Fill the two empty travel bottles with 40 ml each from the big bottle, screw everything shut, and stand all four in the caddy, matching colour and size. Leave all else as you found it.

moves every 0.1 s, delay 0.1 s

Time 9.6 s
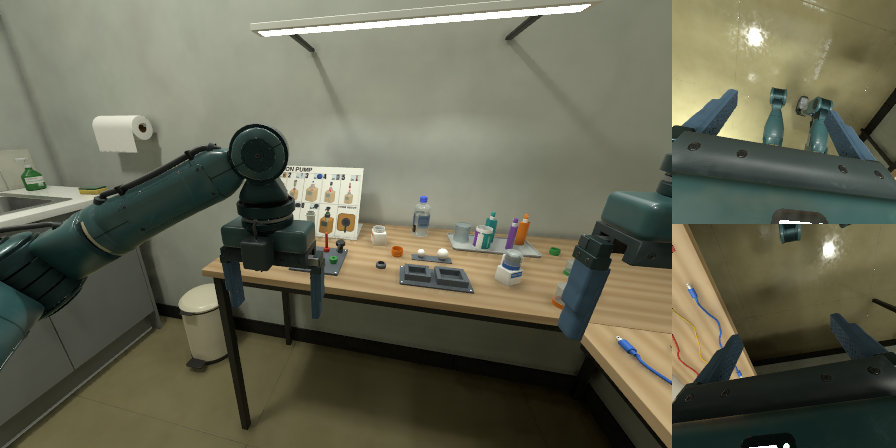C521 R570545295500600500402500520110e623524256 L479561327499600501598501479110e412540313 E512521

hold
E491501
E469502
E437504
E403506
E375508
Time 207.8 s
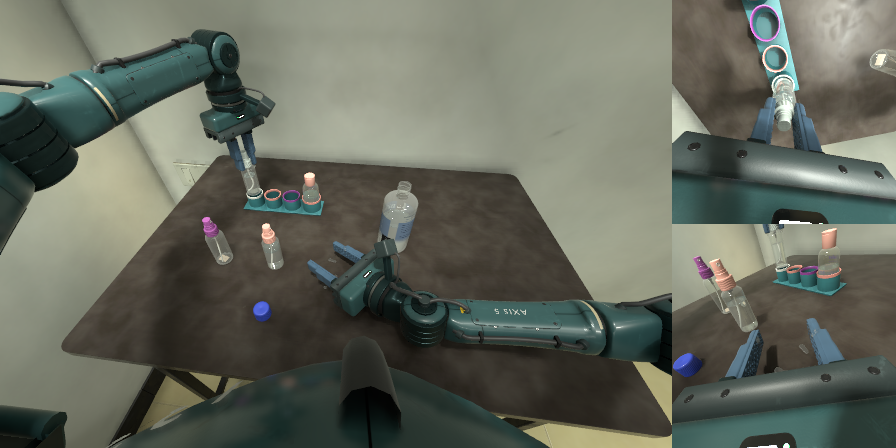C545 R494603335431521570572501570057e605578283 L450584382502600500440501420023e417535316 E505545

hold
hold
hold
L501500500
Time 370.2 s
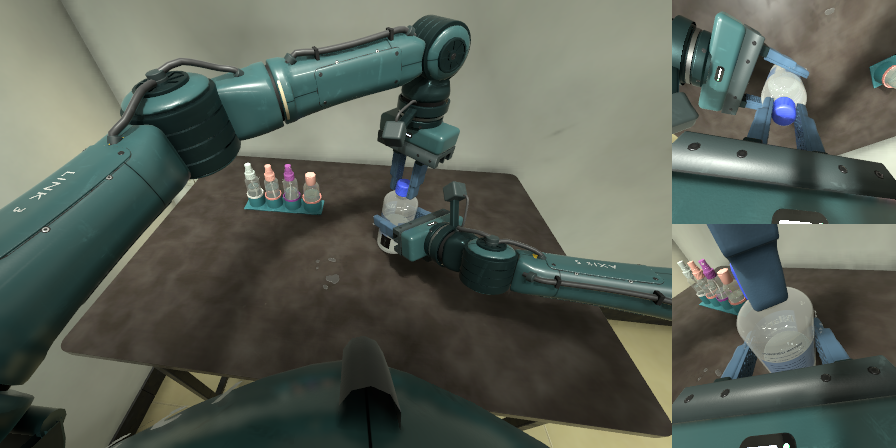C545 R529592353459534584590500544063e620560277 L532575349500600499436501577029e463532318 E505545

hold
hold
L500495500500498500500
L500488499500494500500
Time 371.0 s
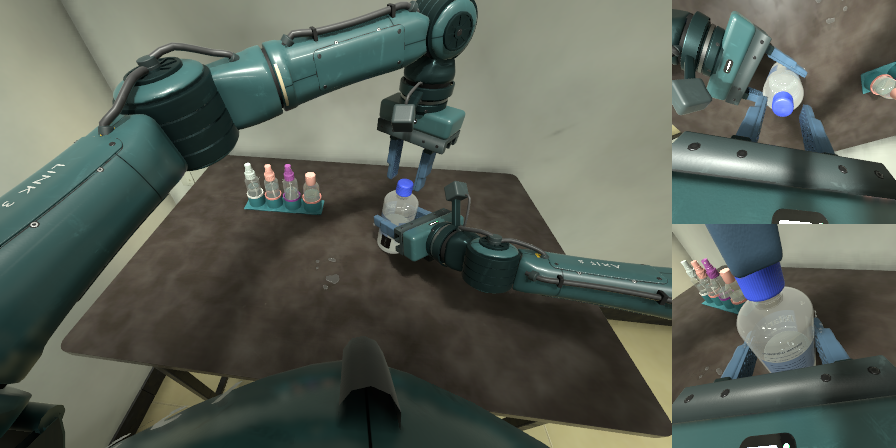C545 R529592353457534584589501546063e620560276 L531568349501600499425501566042e464528318 E505545

L494487501500477500500
L490486499500473500500
L485486497500468500500
L480488495500464500500e479492503
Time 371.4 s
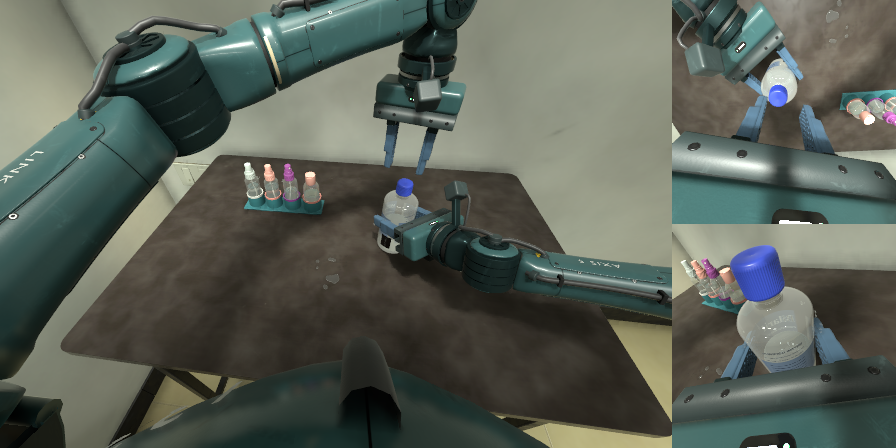C545 R529592353457534583589501546063e620560276 L529562349501600499407501537042e462524317 E505545

L476490495500461500500e474492503
L473491494499458500500e471493502
L472493494499455500500e470495501
L471495494500452500500e469496500
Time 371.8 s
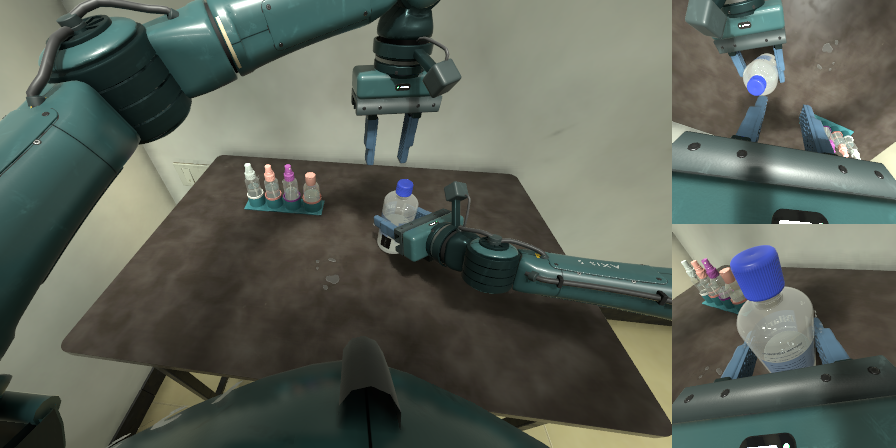C545 R529592353457534583589501546063e620560276 L519558346502600500401502483042e452521319 E505545

L469496494500450500500e468496499
L467496494499449500500e466495497
L466497493499448500500
L465498492499447501500
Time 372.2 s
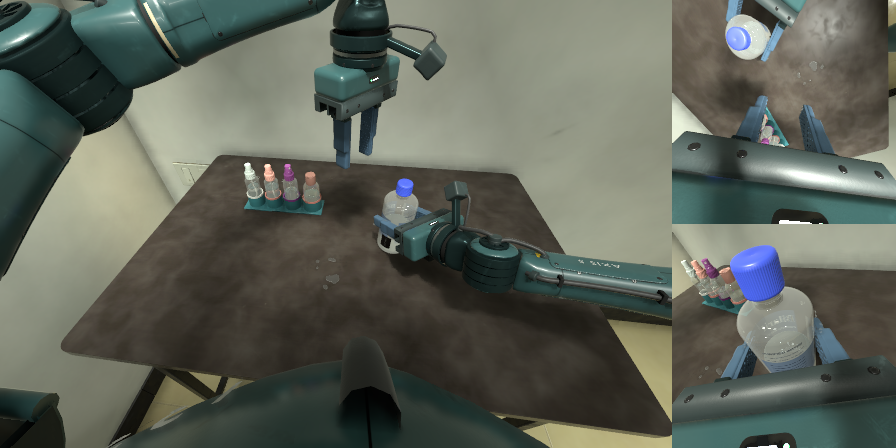C545 R529592353457534583589501546063e620560276 L505555343502600501436502423042e438519318 E505545

L465498491499447501500
L466498491499448500500e467494490
L467499492500449500500e467494488
L467499492500451500500e469495487
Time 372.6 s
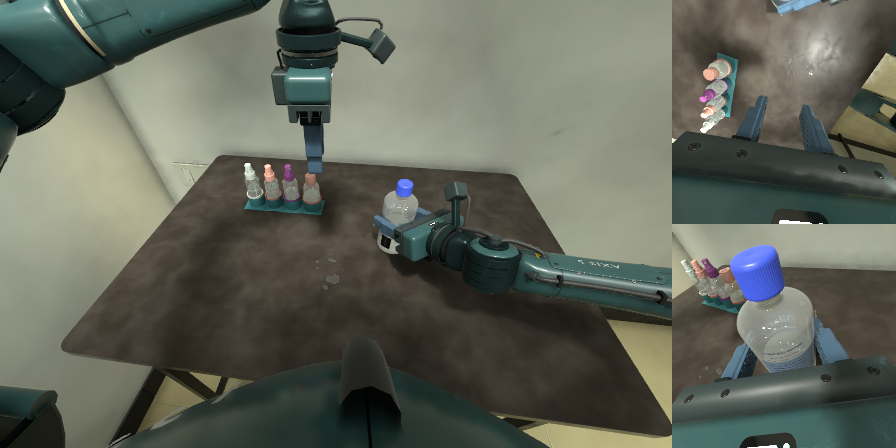C545 R529592353457534583589501546063e620560276 L491555339501600501507501400042e423518315 E505545

L469501492499453500500e471498487
L471501492499455500500e474498487
L474501492499459501500e477498487
L477500493500462500500e479497487
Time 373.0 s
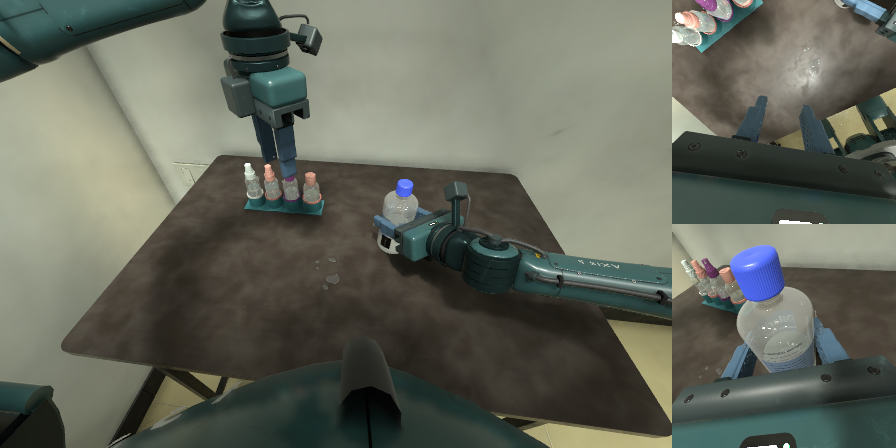C545 R529592353457534583589501546063e620560276 L479555335500600501569501427042e411517309 E505545

L480499494500466500500
L482500494500470500500
L485500495500475500500
L489499496500479500500
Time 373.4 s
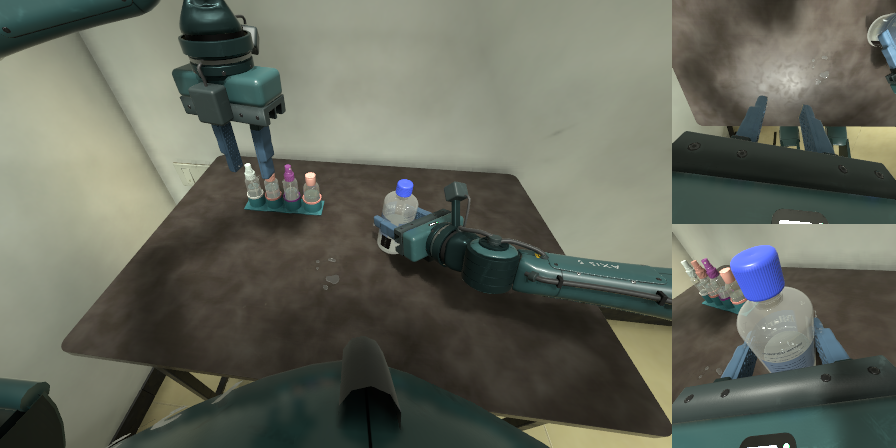C545 R529592353457534583589501546063e620560276 L471555332499600501595501469042e403516304 E505545

L494499497499488501500
hold
L500500500500500500500
hold
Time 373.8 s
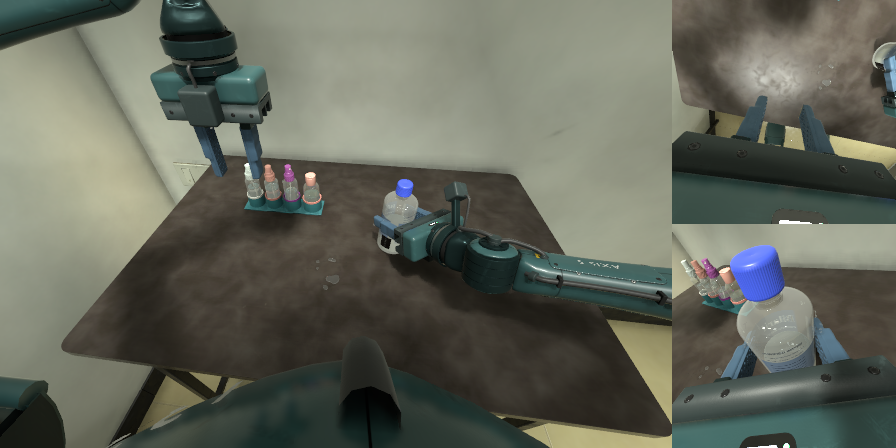C545 R529592353457534583589501546063e620560276 L468555331499600501599502488042e400516303 E505545

R500499500
R500492500
R501482500
R501473500500499500500
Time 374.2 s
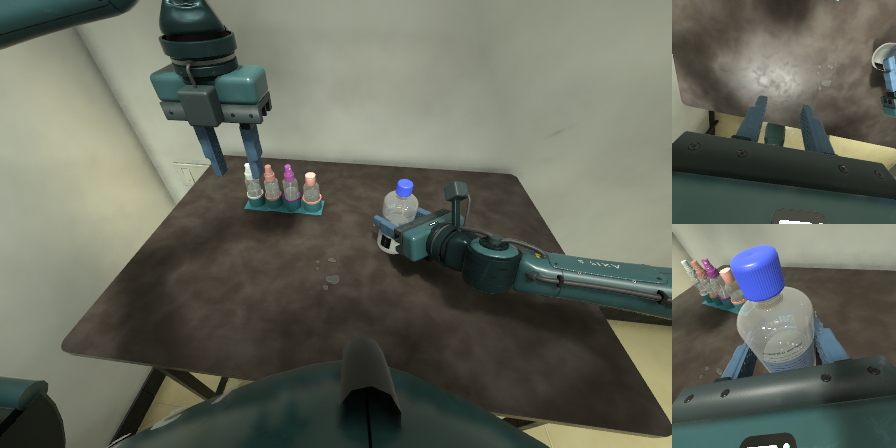C545 R529592353457534583589501546063e620559276 L468555331499600501599501488042e400516302 E505545

R500468499
R500463497
R502459494
R504458491501499500500
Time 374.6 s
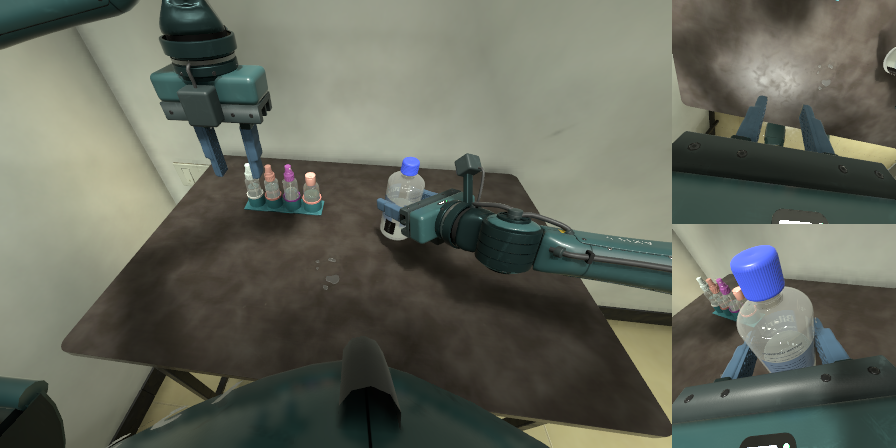C545 R529579352456534583588501547063e622551276 L468555331499600501599501488042e400516302 E505545

R505458489
R505459488500499500500
R505460486500499500500
R505464485
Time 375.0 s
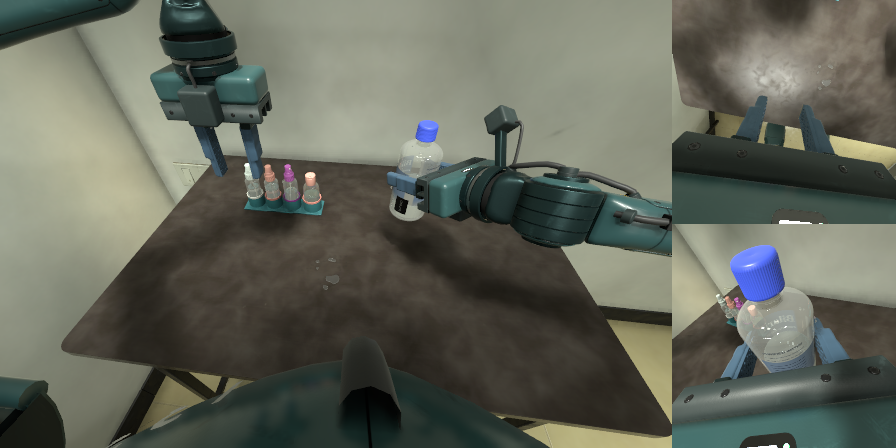C545 R531562348455534583588501548063e625541273 L468555331499600501599501488042e400516302 E505545

R506469485
R505475487500499500500
R504480490
R502489495
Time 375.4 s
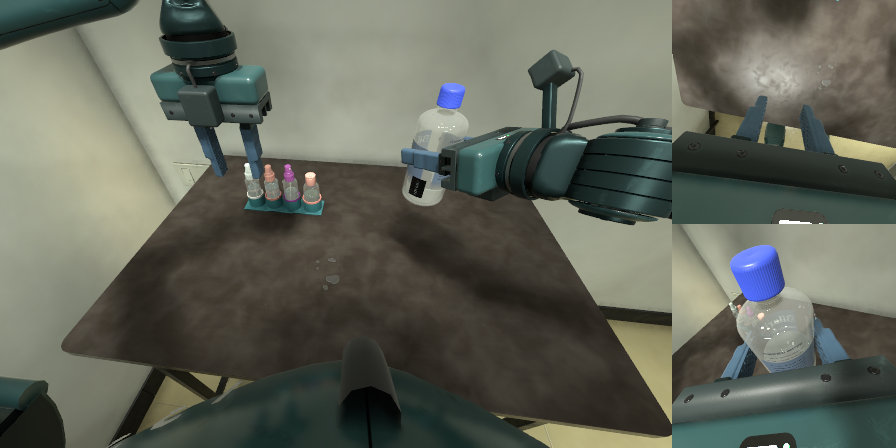C545 R533549342454534582587501549063e628534267 L468555331499600501599501488042e400516302 E505545

hold
R500500500
hold
B499499500
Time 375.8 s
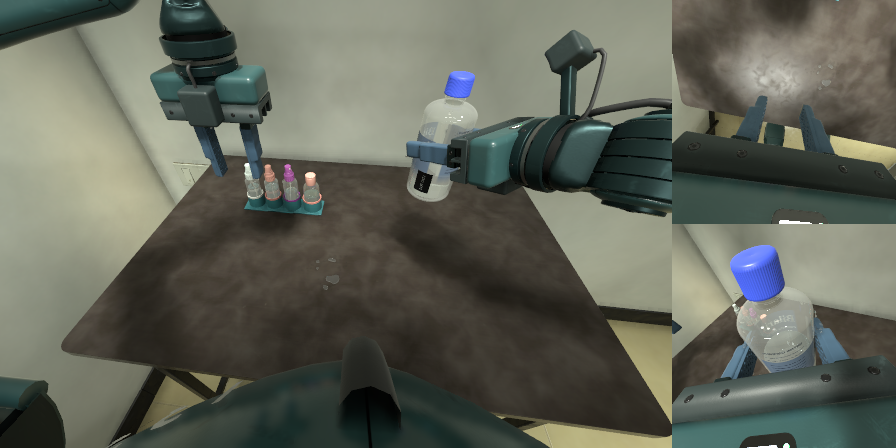C545 R534546340454534582587501549063e629533266 L468555331499600501599501488042e400516302 E505545

B493497500
B483493500
B470487500
B459482499
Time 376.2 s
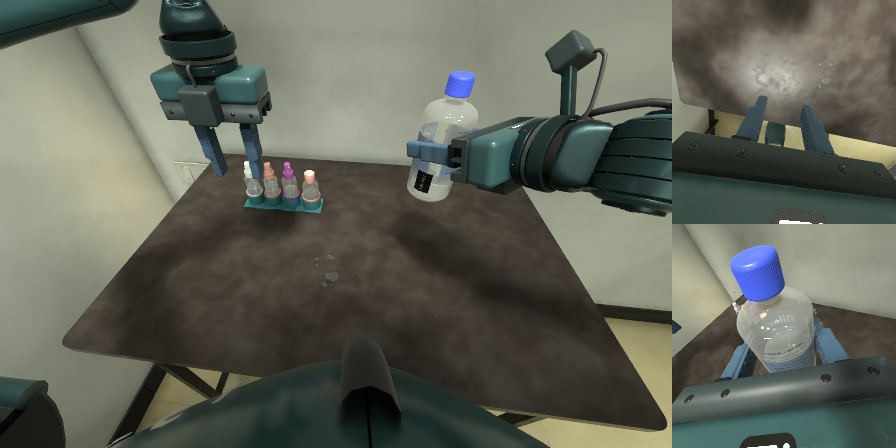C545 R533544334454534582587501548063e628531258 L468553325499600501599501488042e399514296 E505545

B450478499
B444475499
B441474499
B440474499
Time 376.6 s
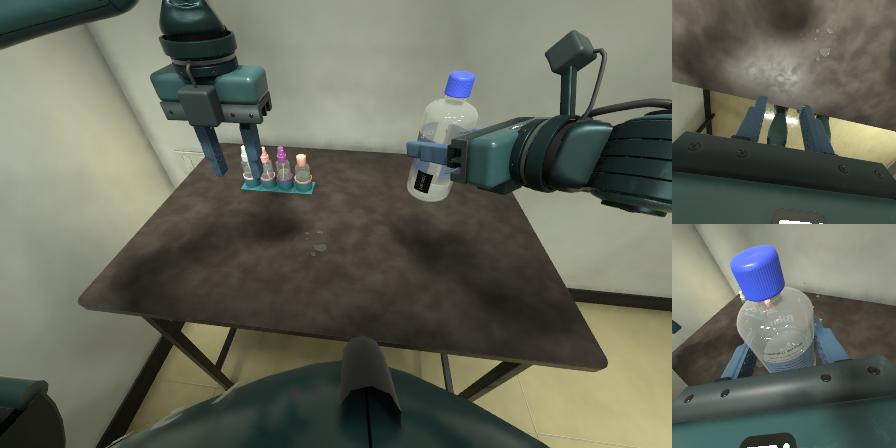C545 R532548337453534581587501550063e628535263 L467557327499600501599501489042e399518298 E505545

B443475499
B448477500
B456481500
B466485500
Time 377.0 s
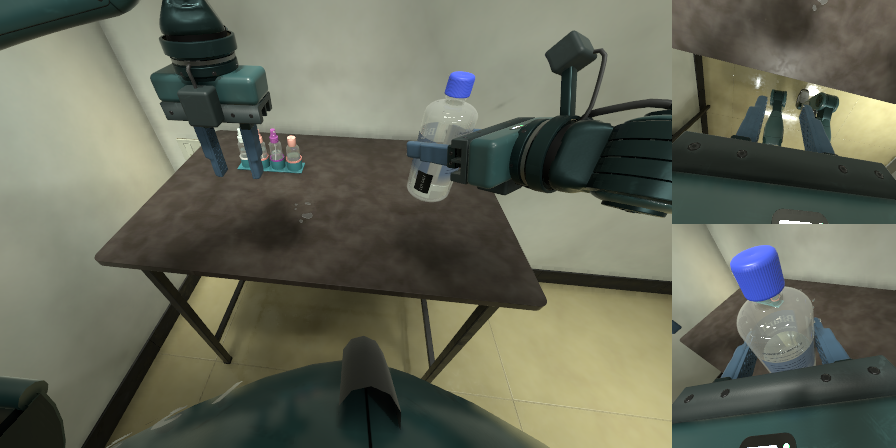C544 R533543335453534581587501550063e629530261 L468551326499600501599501489042e400513296 E505545

B478490499
B490495499
B498498497
R499500501 B500497493
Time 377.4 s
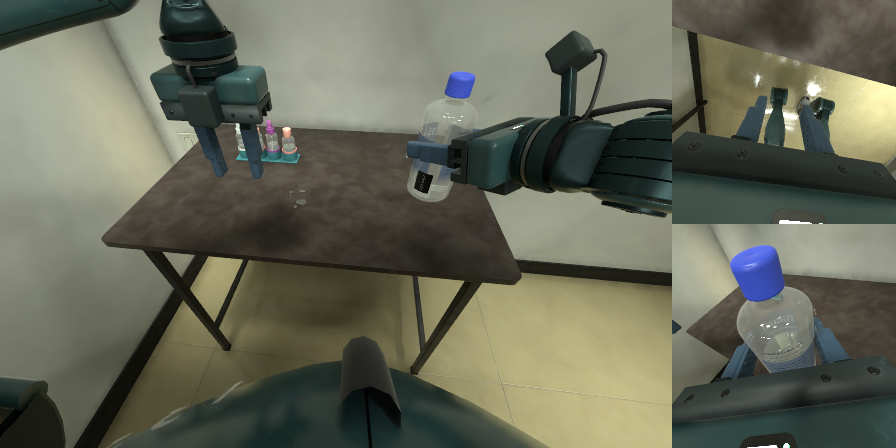C545 R532545336454534582587501549063e627532261 L467554327499600501599501488042e398515299 E505545

B498494486
B496490480
B495486474
B493483468
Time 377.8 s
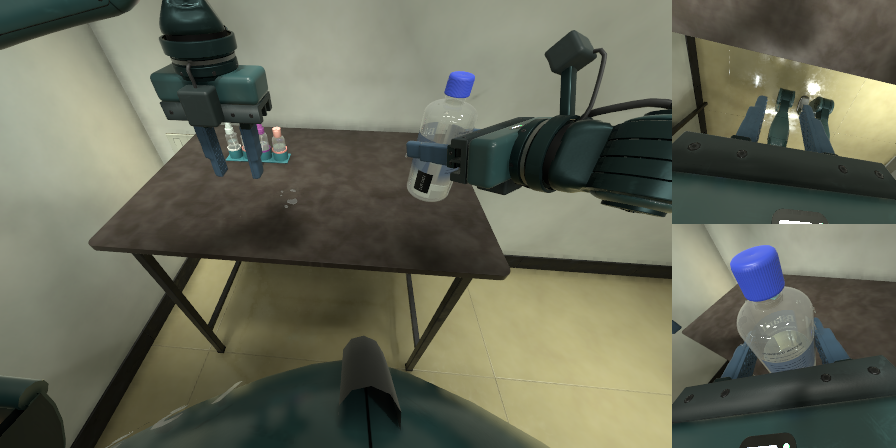C545 R533542336455534583588501548063e627530259 L467551327499600501599501487042e399512300 E505545

B492481462
B491479456
B490476451
B489474447
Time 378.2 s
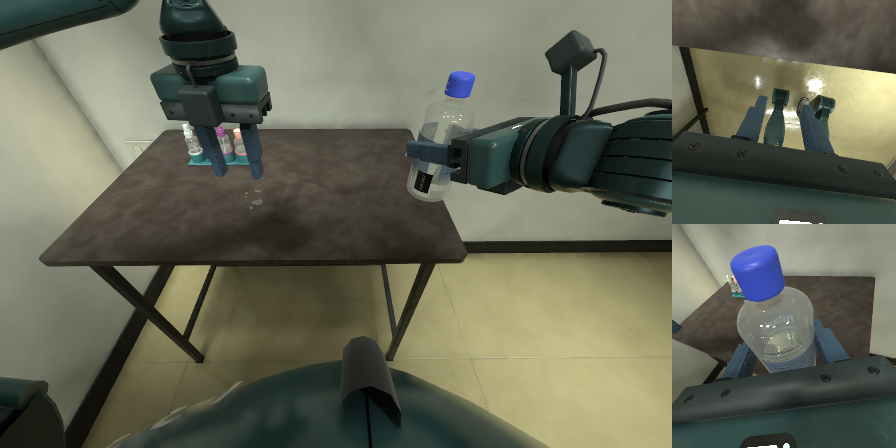C545 R535544336455534582588501548063e630531260 L470553327499600501599501487042e402514299 E505545

B488472442
B487470438
B486467433
B485466430
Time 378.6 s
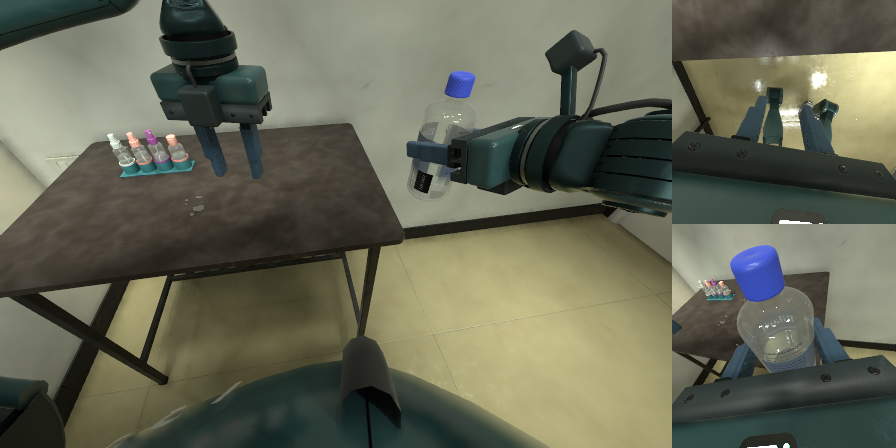C546 R538546334455534583588501547063e632533257 L472554326499600501599501486042e404516298 E505545

B484464427
B484463425
B484462422
B483462420
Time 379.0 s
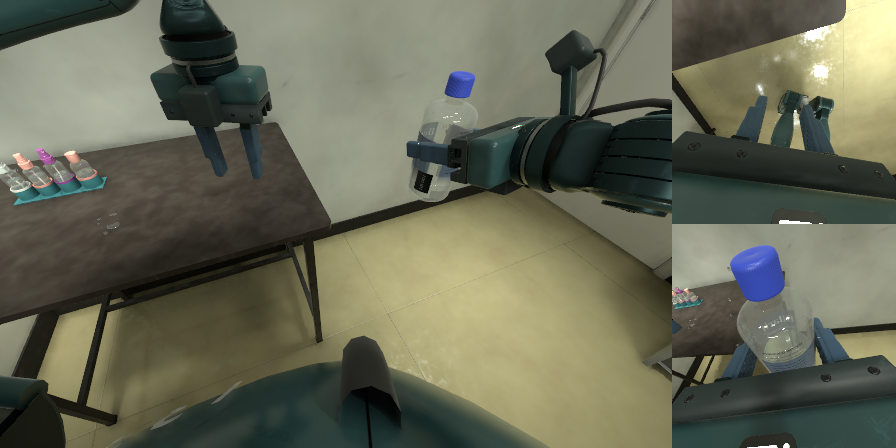C545 R539547334456534583589501546063e632534256 L474556327499600501599501485042e405517300 E505545

B482461418
B482460418
B482460417
B482460418
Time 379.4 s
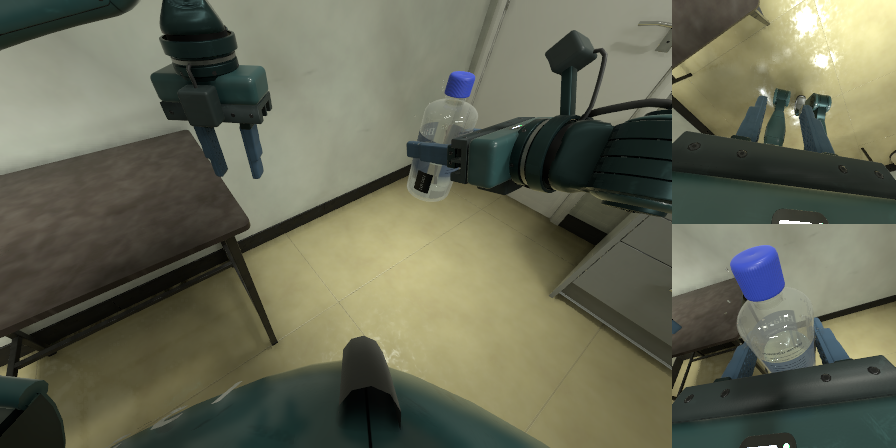C545 R539546336455534582588501548063e633533259 L474555327499600501599501487042e405516300 E505545

B482461418
B483461419
B483462420
B483462422
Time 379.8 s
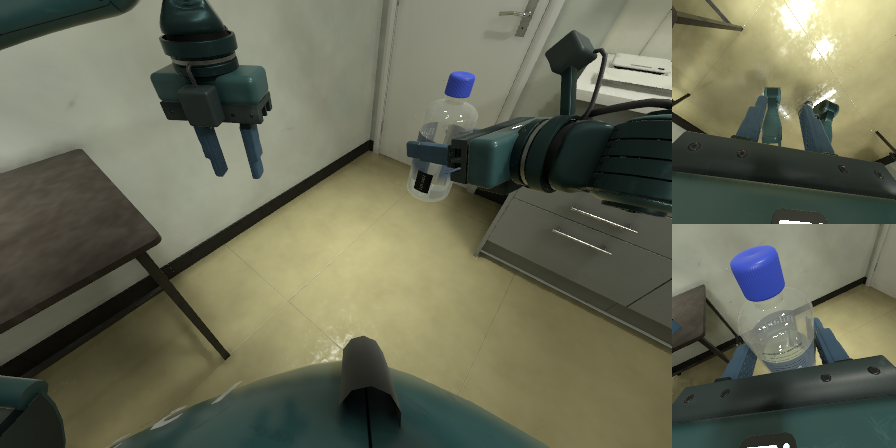C545 R538545333457534583589501546063e630532255 L472554326499600501599501485042e403515300 E505545

B484463425
B485465428
B486467431
B486468434
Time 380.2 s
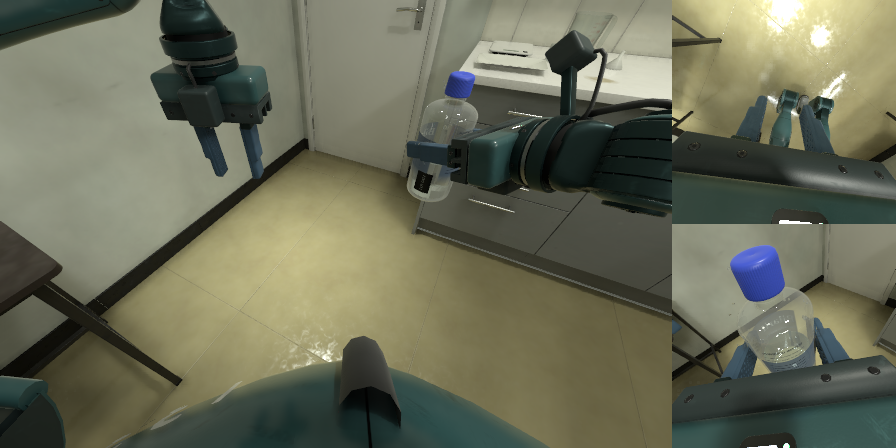C545 R536547330456534583589501546063e628534252 L470556323499600501599501485042e401517296 E505545

B487470438
B488472443
B489474447
B491477452
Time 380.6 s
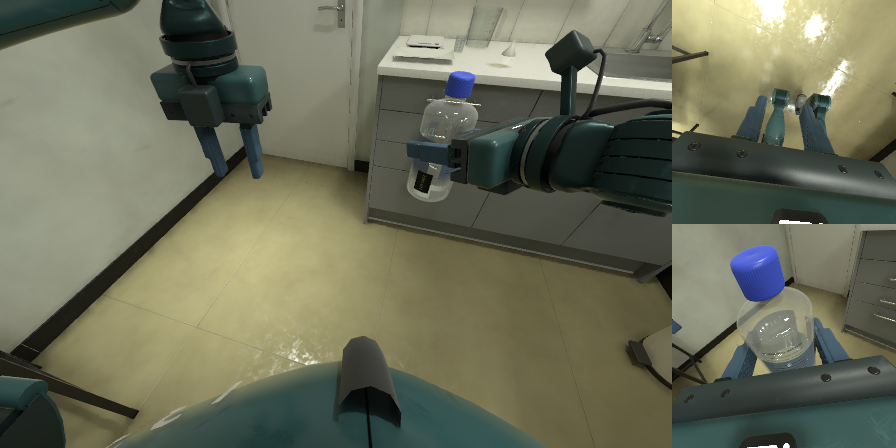C545 R538546335455534583588501547063e632534258 L472555327499600501599501486042e404517300 E505545

B492479458
B493482464
B494485469
B495488475
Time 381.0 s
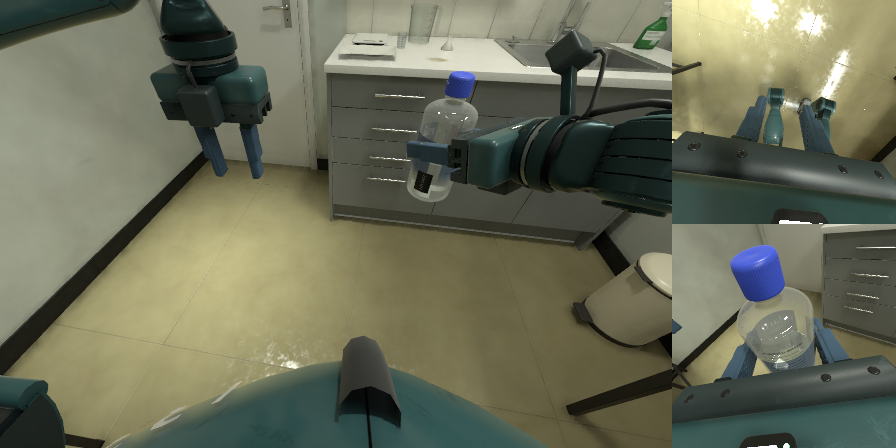C545 R534544335454534582587501549063e629531260 L469553326499600501599501488042e401514297 E505545

B496490481
B498493487
B499497493
B500499497
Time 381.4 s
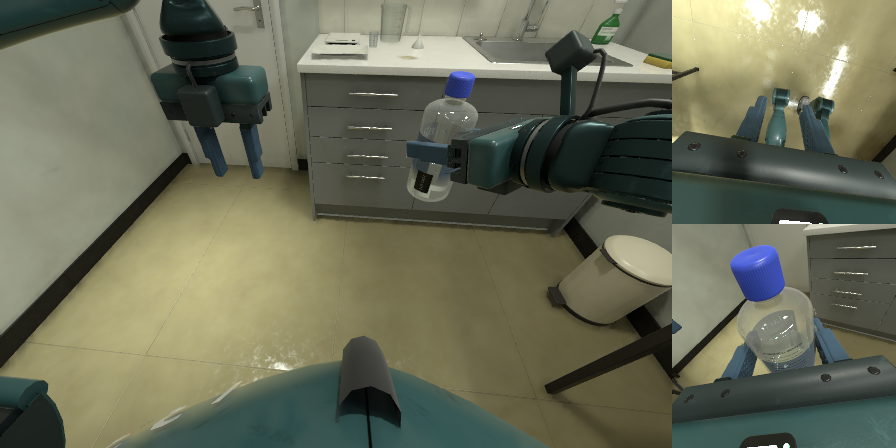C546 R530546334452534581586501550063e626534261 L465555324499600501599501490042e397516294 E505545

B502497495
B505494489
B508490482
B510487477
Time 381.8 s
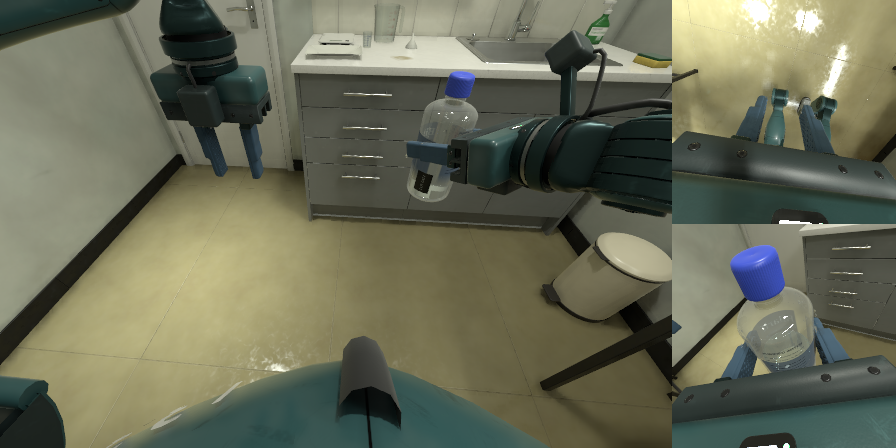C545 R530544339454534582587501549063e626531265 L465553330499600501599501488042e397514301 E505545

B511484472
B513482466
B516479461
B518476456
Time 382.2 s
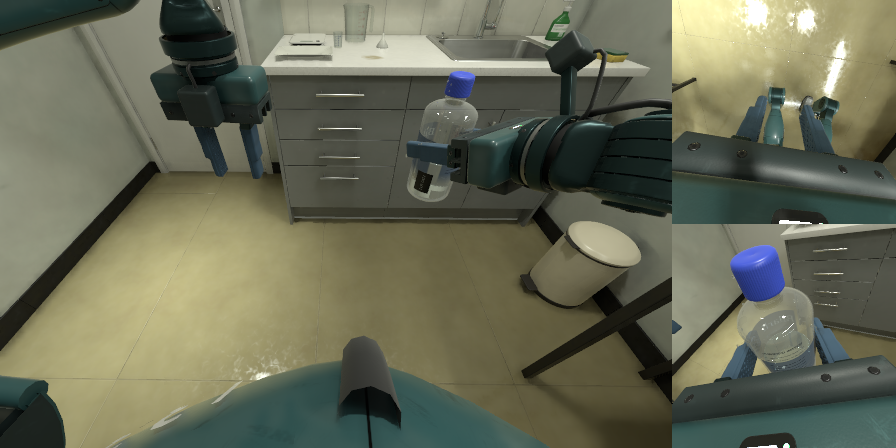C545 R535545336455534583588501547063e628533260 L469554328499600501599501486042e400516300 E505545

B519473452
B521471447
B522468443
B524466439
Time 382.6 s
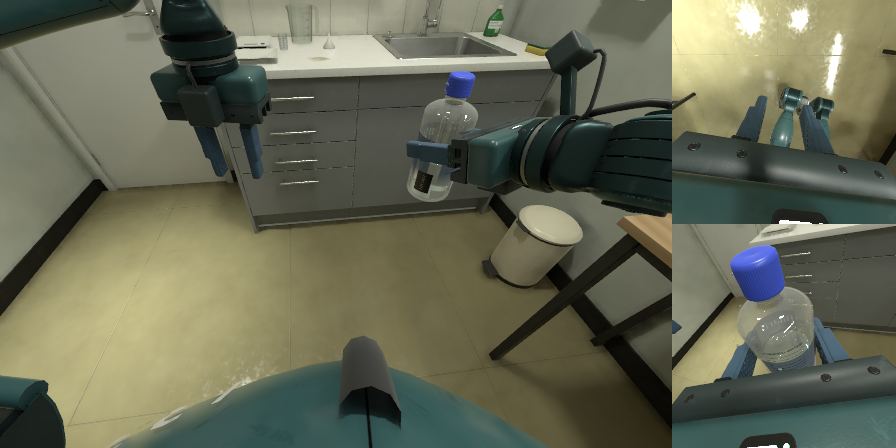C546 R538544337456534583588501547063e631531260 L472553330499600501599501486042e403514303 E505545

B525464436
B526463433
B527461430
B528459428
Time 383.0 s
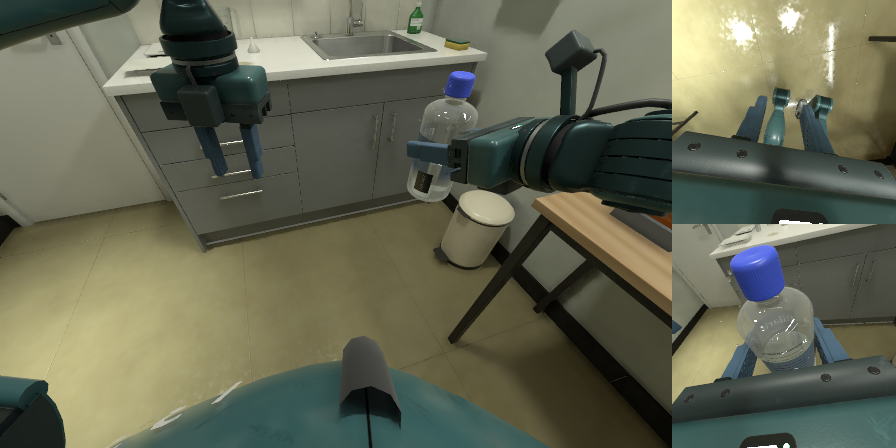C545 R538545338456534583588501547063e631532261 L472553331499600501599501486042e403515303 E505545

B528458426
B529458424
B529457423
B530457423
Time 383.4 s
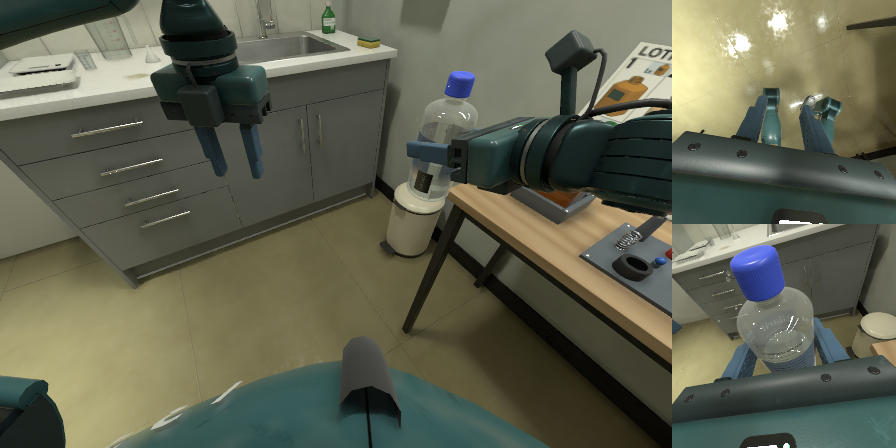C545 R539544338455534583588501548063e633531262 L473553330499600501599501487042e405514302 E505545

B529456423
B529457423
B529457423
B529458425
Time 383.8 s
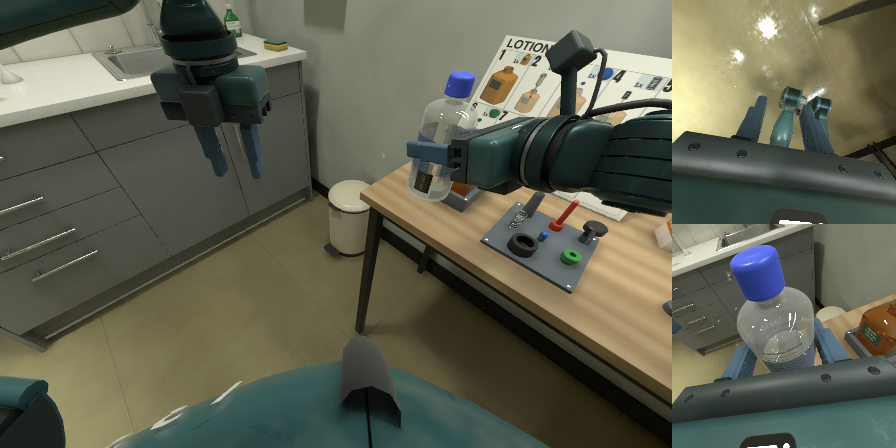C545 R536540336457534583589501546063e628527258 L470549329499600501599501485042e401510303 E505545

B528459427
B528460429
B527462431
B526463434
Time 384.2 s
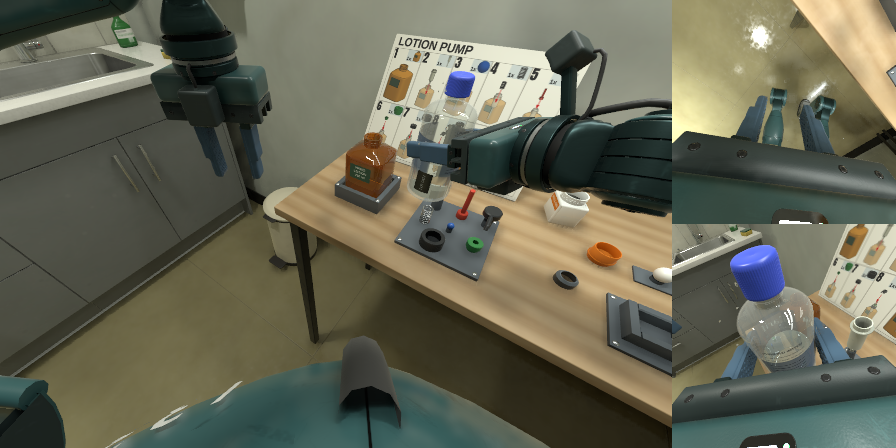C544 R537543332455534583588501547063e631530256 L472552324499600501599501486042e403513297 E505545

B524465437
B523467440
B521469444
B520472449
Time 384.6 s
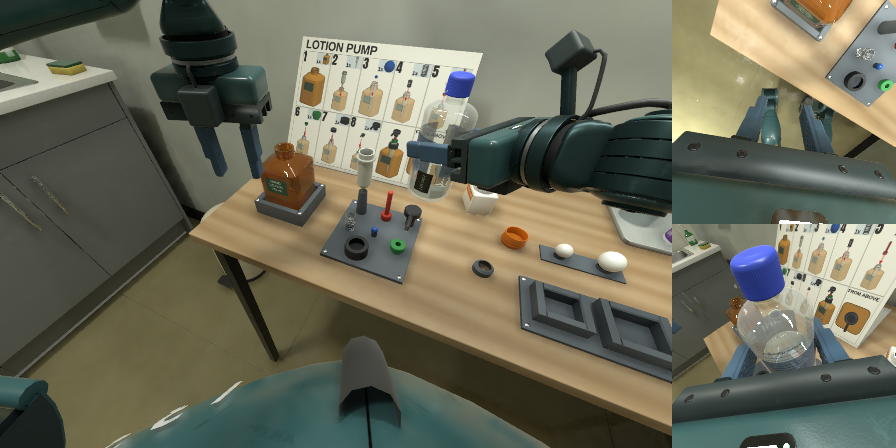C544 R538542339457534583589501546063e631529261 L473551332499600501599501485042e404512305 E505545

B519475454
B517477458
B515480463
B513483468
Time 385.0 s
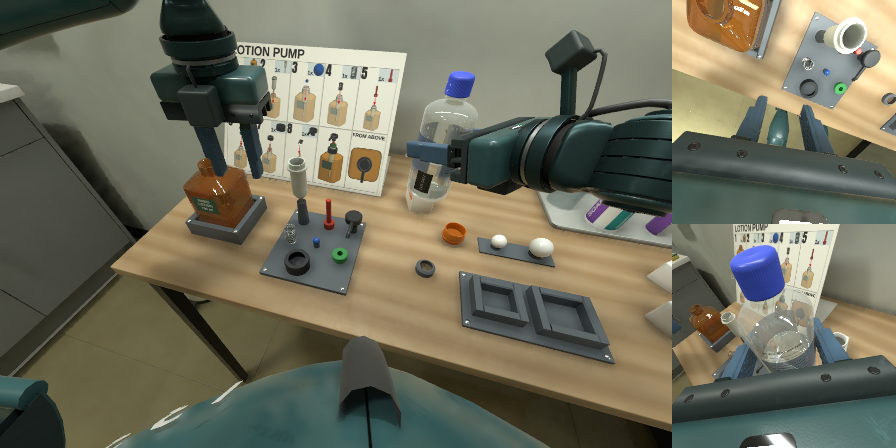C545 R533546339455534582588501548063e627533262 L467555330499600501599501487042e399516302 E505545

B511486474
B508489480
B506492486
B504495491
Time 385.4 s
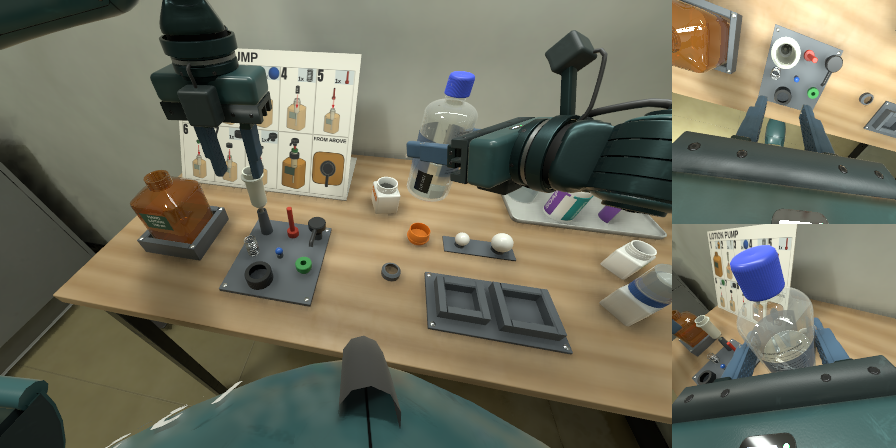C545 R534545337455534582588501548063e628532261 L468554329499600501599501487042e400515300 E505545

hold
hold
hold
hold
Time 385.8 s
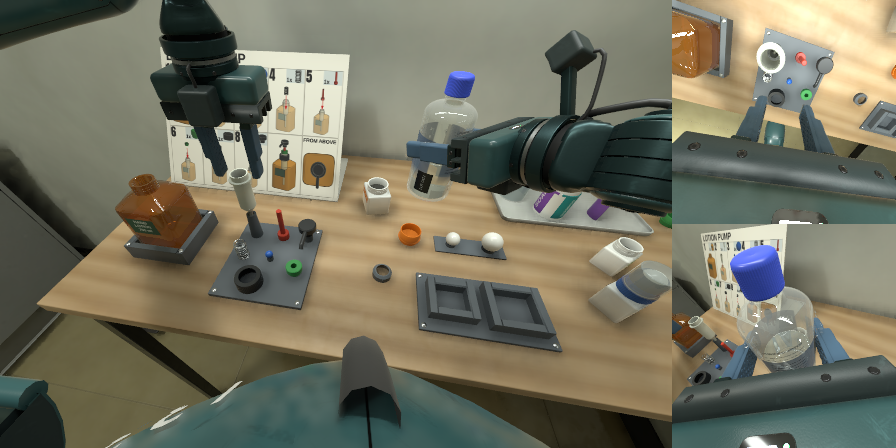C546 R532546336454534582587501549063e627533260 L467555327499600501599501488042e399516298 E505545

hold
E498497
E487480
E471457
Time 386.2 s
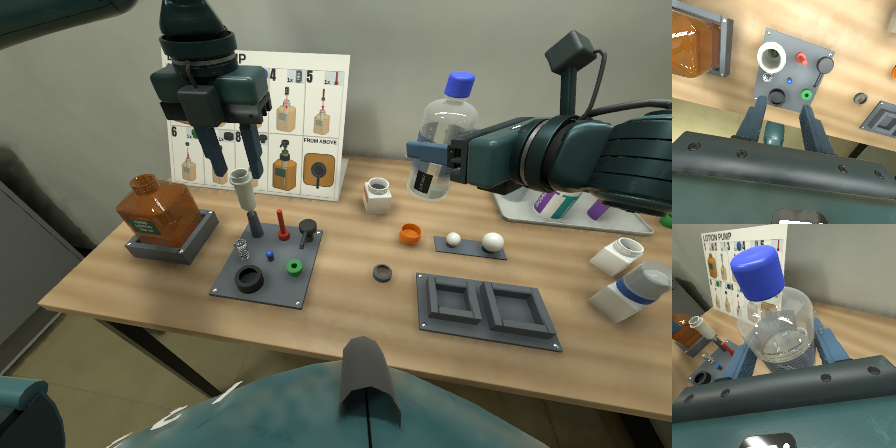C546 R533546336454534582587501549063e627533261 L467555327499600501599501488042e399516298 E505545

E460440
E462443
hold
hold
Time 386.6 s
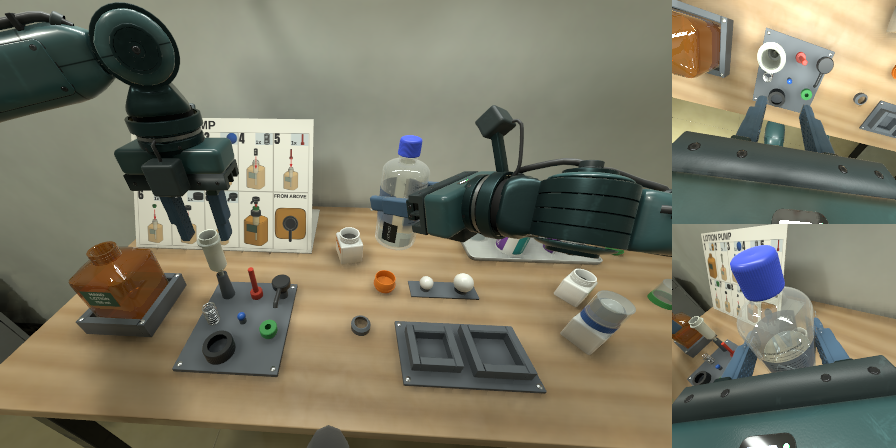C535 R520546336445534576581501559063e623533273 L456555320499600501600501500042e392516283 E497534

hold
hold
hold
hold
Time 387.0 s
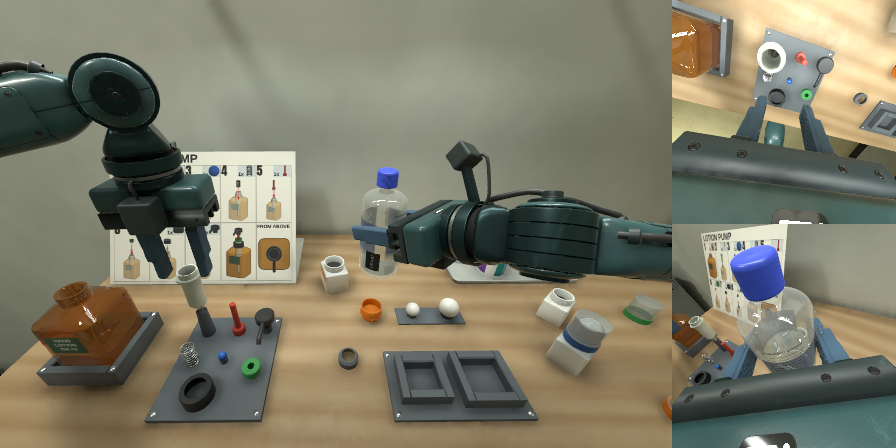C530 R516547336441534573578501563063e622534278 L453556316499600501600501505042e390517277 E495530

hold
R503499506500501500500
R506499513500502500500
R508500520500504500500
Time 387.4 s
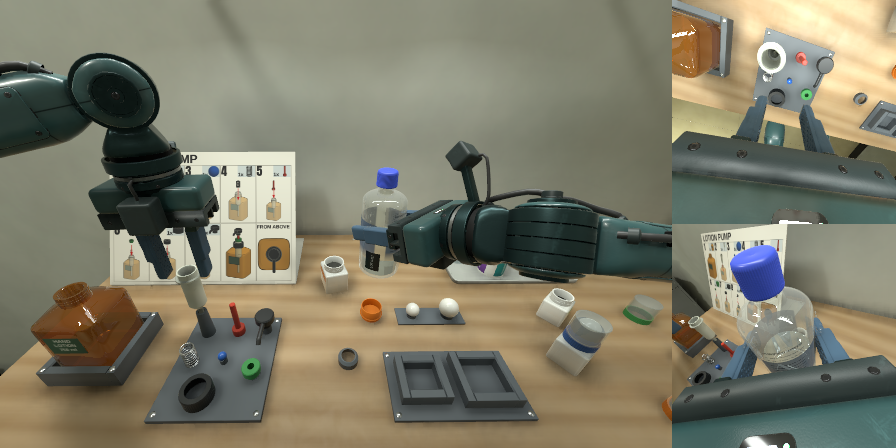C530 R516547337441534573578501562063e622534278 L452556316499600501600501505042e390517277 E495530

R508501522500504500500
R509501525500505500500
R511501528500505500500
R513502532500506500500
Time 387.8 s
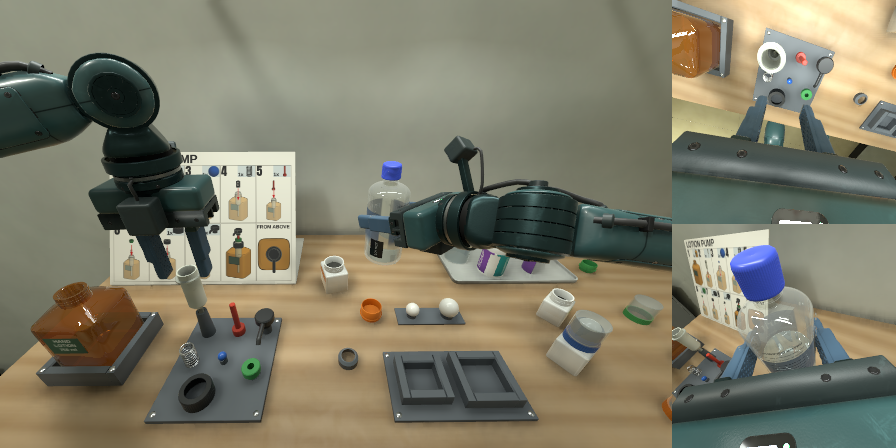C530 R520547346446534577582501558063e621535279 L453556316499600501600501505042e390517277 E495530

R514503534500506500500
R514504535501507500500
R515505536501507500500
R516507537500507500500
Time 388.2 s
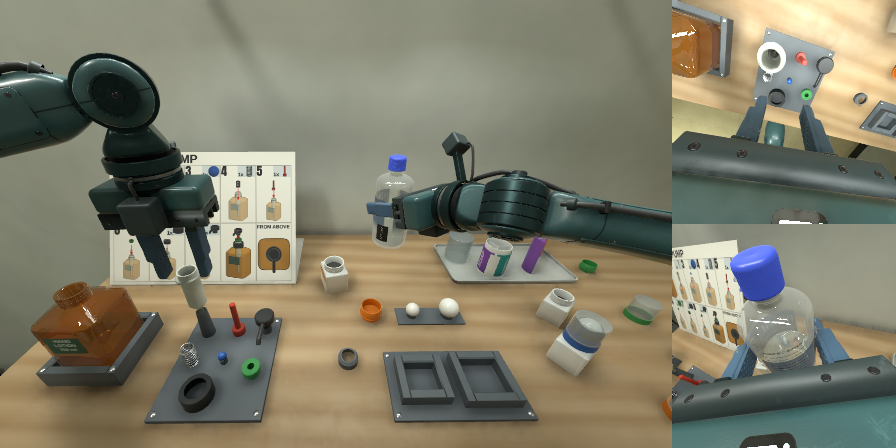C530 R525549360452534581586501550063e619536282 L452556316499600501600501505042e390517277 E495530

R516509538500507500500
R516513537500507500500
R516517535500508500500
R514520532500508500500
